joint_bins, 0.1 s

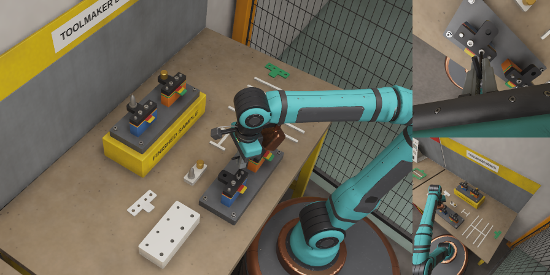R joints -30 -25 115 0 90 166, 350 167 169, 0 0 -100, 70 -71 0, 6. Camera 147 1043 1292, 22 -62 -76, -91 -41 7

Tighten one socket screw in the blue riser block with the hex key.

128 128 128 128 128 88 0
